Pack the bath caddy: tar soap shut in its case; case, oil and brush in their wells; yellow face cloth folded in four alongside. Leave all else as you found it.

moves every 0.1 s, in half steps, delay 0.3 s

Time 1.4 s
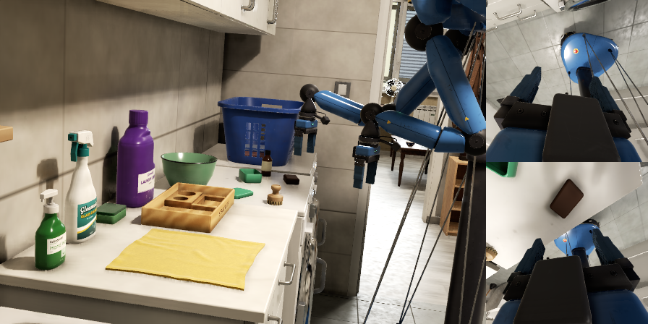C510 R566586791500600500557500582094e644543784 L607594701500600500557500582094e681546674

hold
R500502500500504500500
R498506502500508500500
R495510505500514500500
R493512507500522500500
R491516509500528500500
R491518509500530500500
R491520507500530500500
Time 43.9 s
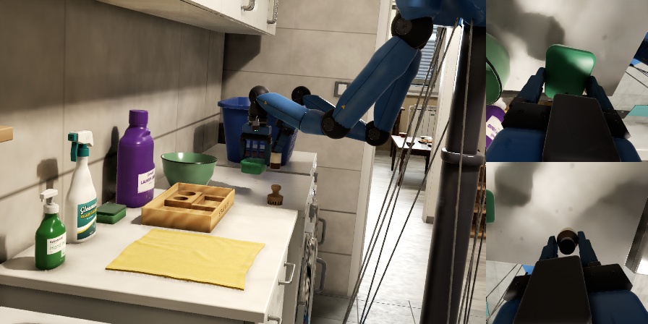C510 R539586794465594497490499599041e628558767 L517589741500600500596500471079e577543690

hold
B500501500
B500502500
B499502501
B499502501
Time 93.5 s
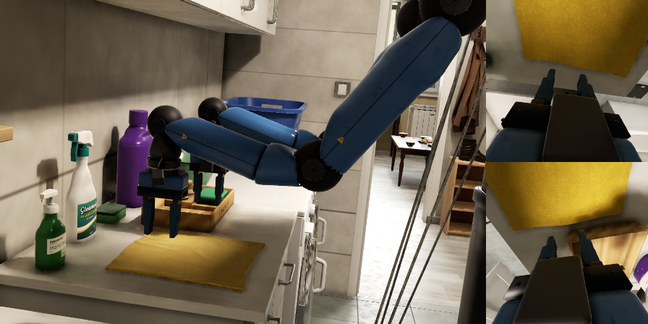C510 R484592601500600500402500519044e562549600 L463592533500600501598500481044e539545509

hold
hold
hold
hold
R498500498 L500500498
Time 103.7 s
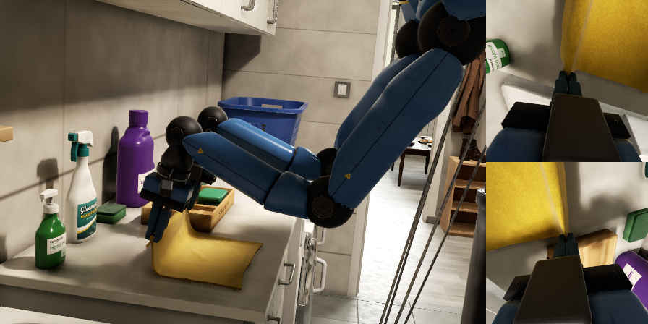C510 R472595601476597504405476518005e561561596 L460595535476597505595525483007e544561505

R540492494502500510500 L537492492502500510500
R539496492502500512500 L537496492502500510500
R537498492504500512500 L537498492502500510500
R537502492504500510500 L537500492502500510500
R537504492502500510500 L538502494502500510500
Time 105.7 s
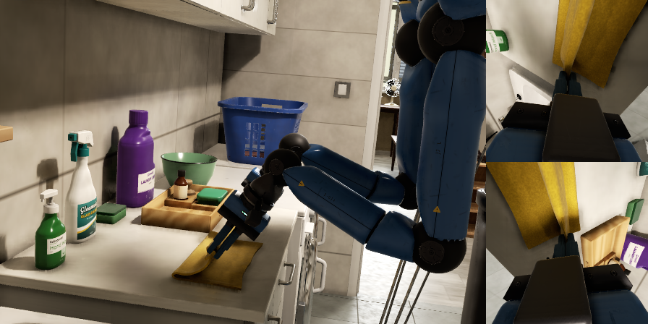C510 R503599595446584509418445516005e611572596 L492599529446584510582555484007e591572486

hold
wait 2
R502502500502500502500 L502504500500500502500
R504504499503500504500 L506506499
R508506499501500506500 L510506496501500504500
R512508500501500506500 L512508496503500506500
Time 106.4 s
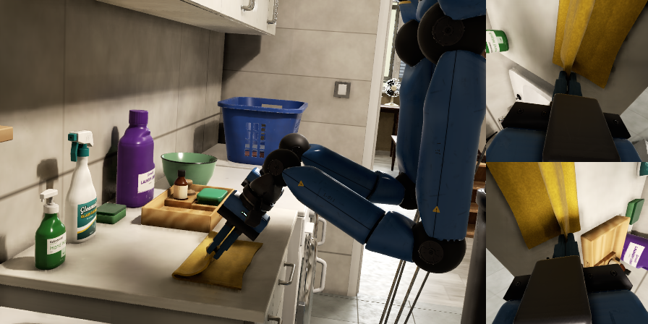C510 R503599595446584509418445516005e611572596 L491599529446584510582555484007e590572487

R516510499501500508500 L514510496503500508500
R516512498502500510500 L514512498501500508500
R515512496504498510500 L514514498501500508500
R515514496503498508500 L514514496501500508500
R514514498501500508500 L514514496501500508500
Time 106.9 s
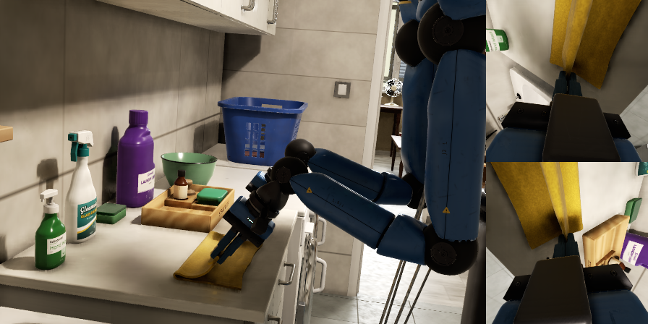C510 R505601595443581510420442515005e617572596 L494601529443581511580558485007e596572483

R514514498501500508500 L512514496501500508500
R514514498501500508500 L512516496501500508500
R512514498501500508500 L514516496503500508500
R512514498501500508500 L512514498503500508500
R510512498501500508500 L508512499501500506500
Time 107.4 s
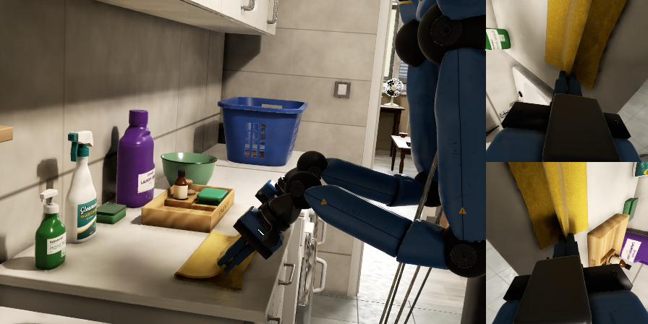C510 R510605594436576511425435513005e626570598 L498606528436576512575565486007e602570479

R506510499501500506500 L506510499501500506500
R502508500501500504500 L504506499501500504500
L502502500
hold
hold
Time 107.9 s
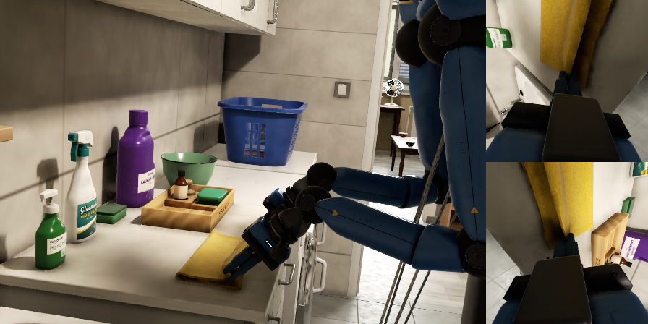C510 R513609593431572512430430513005e632568600 L500609527431571513570570487007e607569475

R502500500500500500514 L500500500500500500509
R502500500500500500511
hold
hold
R498498500500500502503 L500500500500500500506
R496498501 L498498500
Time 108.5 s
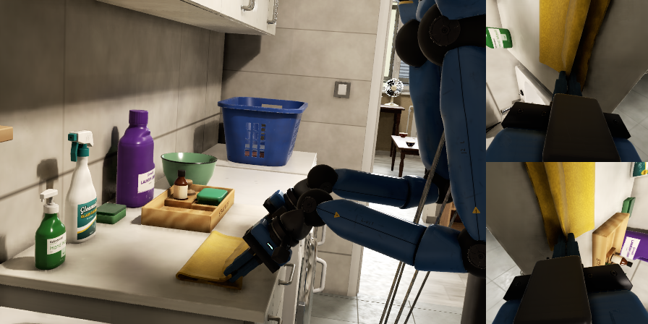C510 R513610593431571512430430512012e632568600 L500610527431571513570570487009e607569474

R496496501 L496496501
R496492501 L496492501
R496490501 L498490500
R502490500 L502490500
R508492499 L508490499
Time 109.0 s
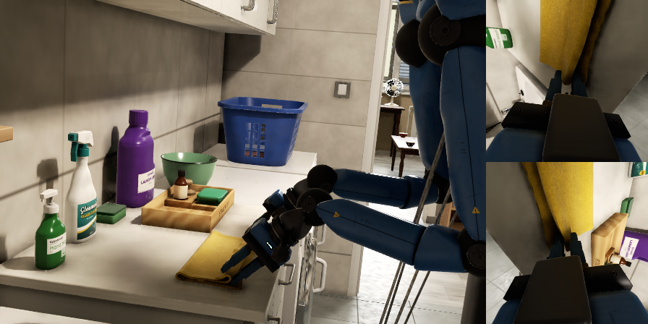C510 R512609593430571512430429512016e632568600 L500609527431571513570570487022e607569475

R514492496 L514490496
R517490495 L515488496
R516488498 L516488498
R512488498 L512488498
L506492499
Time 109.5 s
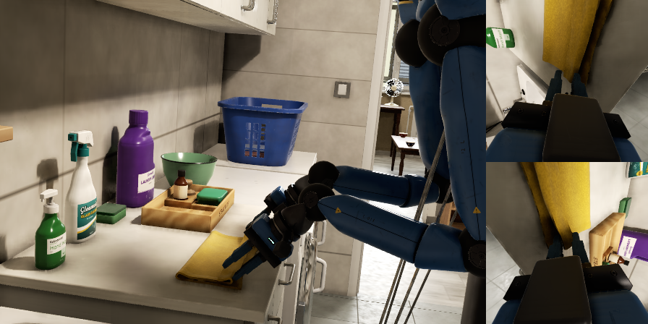C510 R514607593430571512430429512022e633568600 L501607527431571513570570487022e608569474

R502498500
hold
R500500500
hold
hold
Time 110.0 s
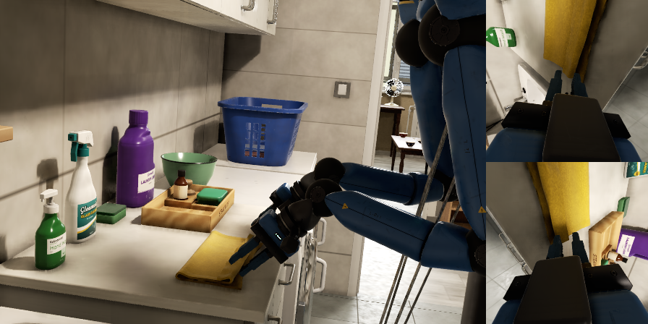C510 R516605593430571512430429512022e635567601 L504604526431571513570570487022e609568472

R498500498499502494503 L498500502499500496505
R497500494498502488508 L497500507498500490507
R494498491498500484500 L496500511496500485500
R494498489495500479514 L494500515495500479513
R494498487494500475500 L495498517496500474500
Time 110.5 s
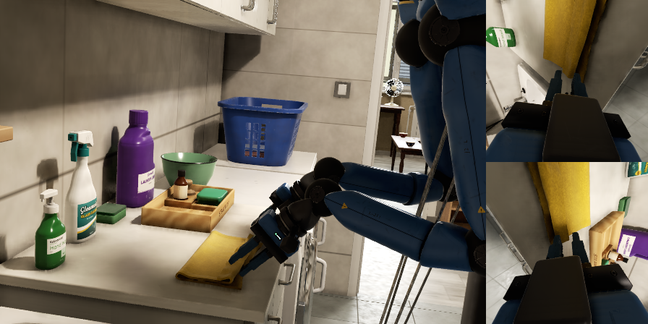C510 R516605592432572513429431513022e634567601 L504604527432572513571569487022e609568473

R494498485494500473506 L495498517494500473510
R496500485494500473500 L497500519494500473500
R498500484496502472508 L499502520496500472508
R495502483496500472500 L499504518494500473500
R493504481494500473508 L501506518494500473508
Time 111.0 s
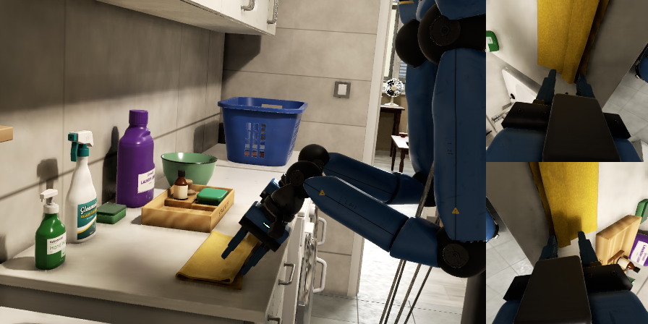C510 R515604589448585509417447516042e622571598 L502604531448585510583553484042e597571481

R493508483494500473500 L501506518496500472500
R493508483494500473506 L501508518496500472506
R496510485493500471500 L503510518494500473500
R496514486494500473500 L504514514494500473500
R496518490496500474500 L501516508496500474500
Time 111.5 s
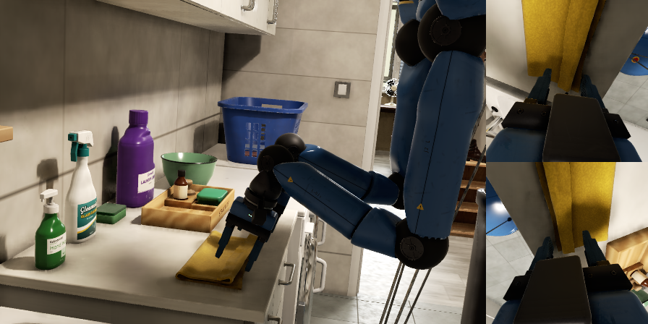C510 R514605584472596505406472518058e605572595 L502606536472596505594528482058e583572491

R497518494497500478500 L499518504497500478500
R499516496496500486500 L500518502498500486500
R502514498497500494500 L500514500499500492500
R502508500500500498500 L502506500
hold
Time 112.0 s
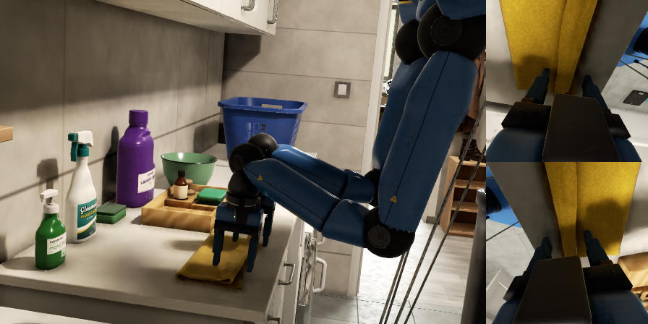C510 R512610581497600501402497519064e590571593 L502610539496600501598504482064e571571498

hold
hold
hold
hold
R504500499 L502500500
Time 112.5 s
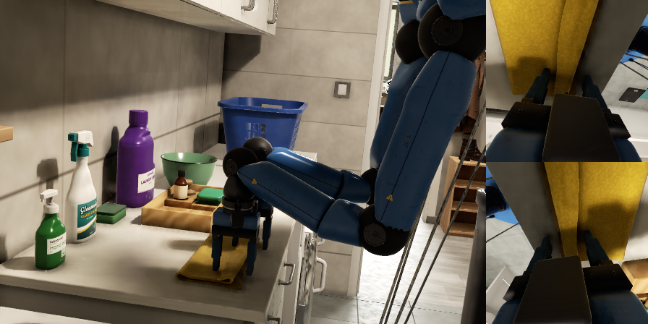C510 R513612581500600500402500519064e589571593 L503612539500600500598500482064e569570499

R506502499 L506500499
R508502499 L510500498
R512500496 L512500498
R514500496 L514500498
R514500496 L514500498
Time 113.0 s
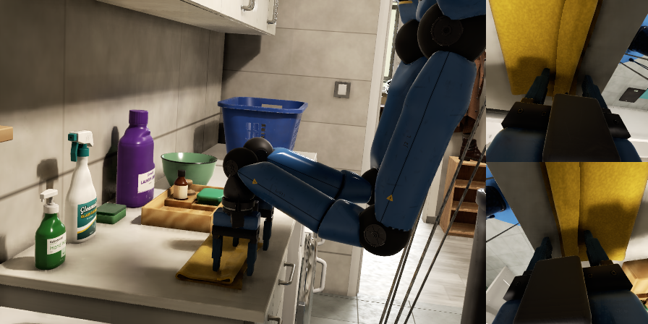C510 R513612581500600500402500519064e590571593 L503612539500600500598500482064e570571499

R516500498 L514500498
R516500498 L514498498
R514500498 L514500498
R514500498 L514500496
R515500496 L514500498
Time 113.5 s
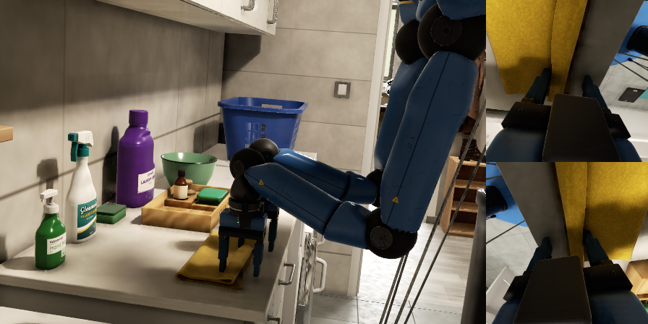C510 R517612580500600500402500519064e593572593 L507612539500600500598500482064e573571497

R515498496 L514498498
R516498498 L514498498
R516498498 L516498498
R514498498 L514498498
R512498498 L512498498
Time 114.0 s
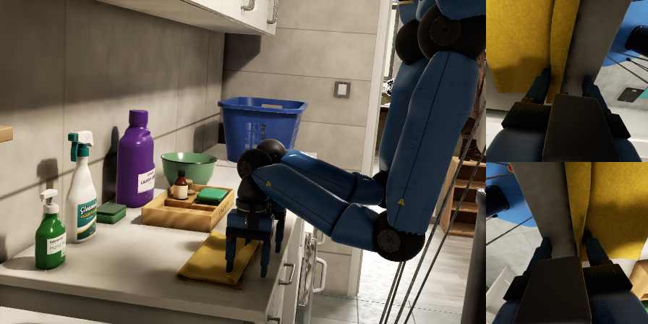C510 R521612579500600500402500519064e597572594 L511612538500600500598500482064e576572496

R510498498 L510498498
R506498499 L508500497
hold
R502500500 L500500500
hold
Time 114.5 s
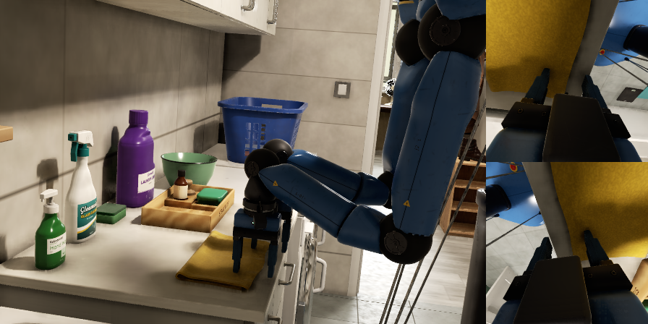C510 R524612579500600500402500519064e600572594 L514611537500600500598500482064e578572494

hold
R492496501 L494498501
R484494502500500500503 L486496502498500500503
R474494504 L476494504
R464496506498498500493 L468494505500502500493
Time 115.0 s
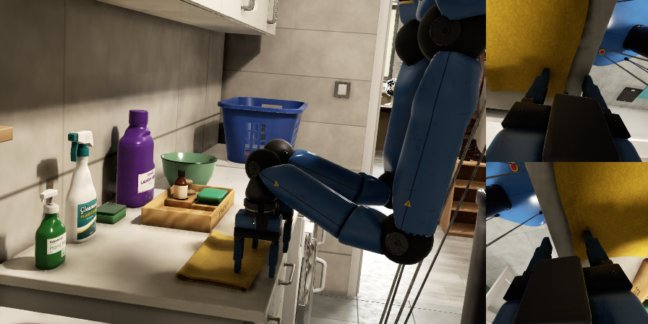C510 R525612579500600500402500519064e601572594 L514612537500600500598500482064e579572494

R459498507 L464496506
R457498507500500500485 L463498508500500500485
R457498509 L463498510
R457498511500500500491 L463498510500500500495
R459500509 L463498508
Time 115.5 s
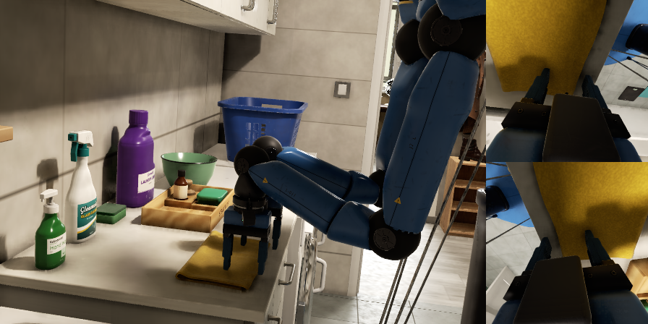C510 R517611580500600499402500518067e593572593 L507610538500600500598500481057e573571497

R461502508 L465500508500500502497
R463502508 L467504507
R464504506 L469506507
R472506504 L479506505
R485506504500500502503 L486506504500500500500
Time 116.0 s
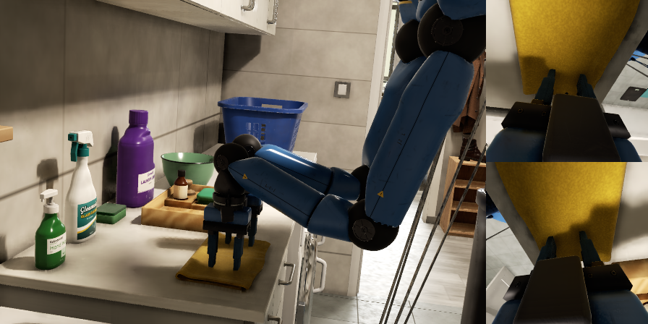C510 R505611582500600499402501518046e582570592 L497610541500600500598500481044e564569502

R492504503 L494504501
hold
R502498500500500500497
L500500500
hold
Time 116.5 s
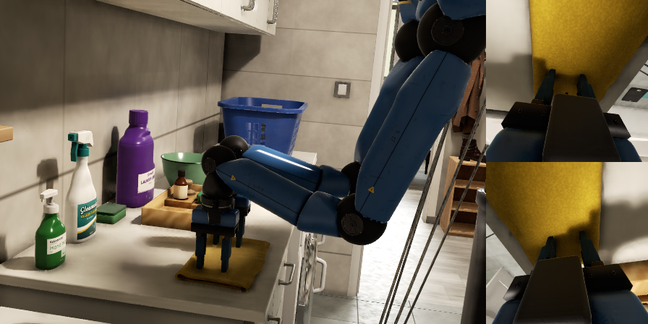C510 R498612583500600499402500518046e577568592 L491612542500600500598500481044e560567503

R500500500500500500492
hold
R500500500500500500503
hold
hold
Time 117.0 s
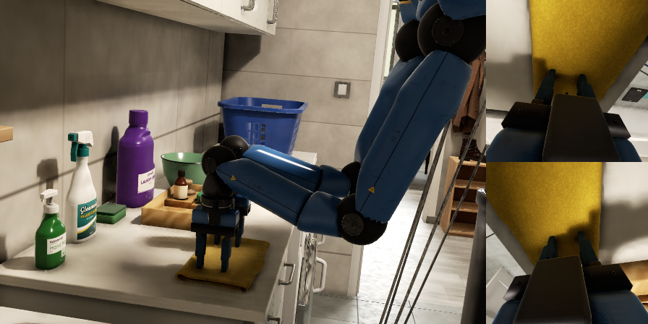C510 R499612583500600499402500518041e577568592 L491612542500600500598500481044e560567503

hold
hold
hold
R500502500 L500502500
hold
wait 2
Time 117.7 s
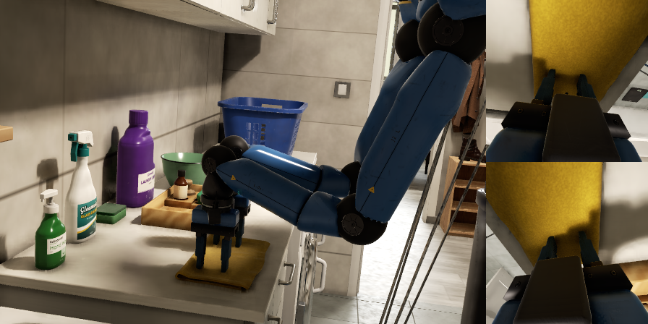C510 R499612583500600499402500518044e577568592 L491612542500600500598500481044e560567503

hold
R500502500 L500502500
R498502500 L498502500
R496500501 L496500501
R494500501 L494500501
R492502501 L492502501
R492500501 L492500503
R492500501 L492500503
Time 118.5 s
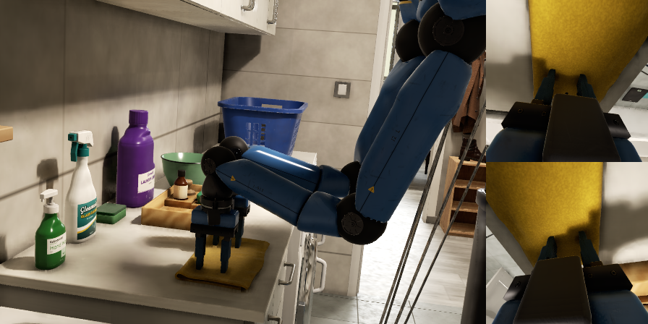C510 R498613583500600499402500518044e576568592 L491613542500600500598500481044e560567504

R492500501 L494500501
L496500501
L498502500
R500502500
hold
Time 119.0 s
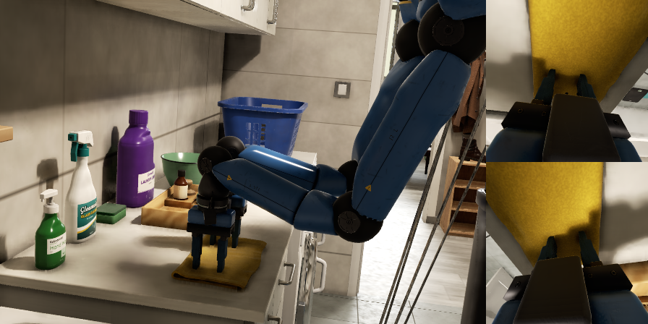C510 R496613584500600499402500518044e574567592 L489613542500600500598500481044e558567504

hold
R500500500 L500500500
R500490500e500488500 L500490500e500490500
R500474500e498472500 L500474500e500472500
R500460500e498460500 L500460500e500460500
R500454500e498458500 L500454500e498458500
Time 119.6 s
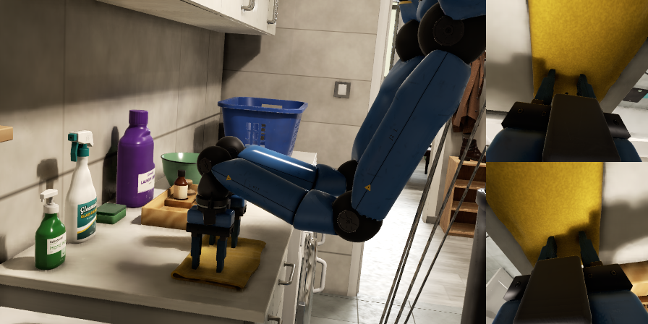C510 R496613584500600499402500518044e574567592 L489613542500600500598500481044e558567504

R500456500e498460500 L500456500e498460500
R500466500e500462500 L500468500e500462500
R500484500e500478500 L500484500e502478500
hold
hold
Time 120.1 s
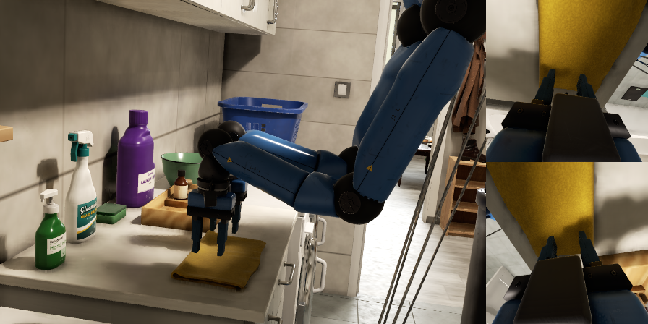C510 R496602584500600499402500518044e574557592 L489602542500600500598500481044e558557504

hold
hold
L500498498
R499498496 L499498496 B500499500
R499500494 L499500494 B500497500
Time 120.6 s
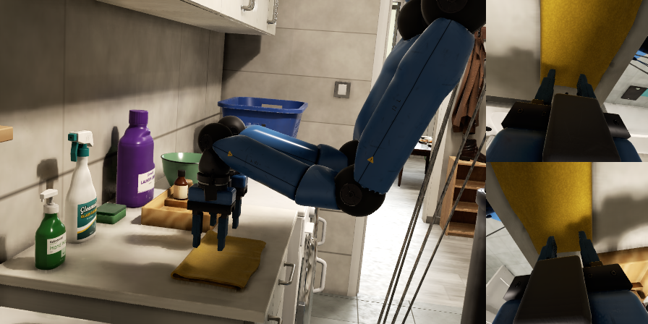C510 R496601584500600499402500518044e574555592 L489601542500600500598500481044e558554504

R499500492 L499500492 B500495500
R498500488 L498500490 B500494500
R498498486 L498500486 B500492500
R499498484 L497500482 B500491500
R499500480 L499498480 B500490500
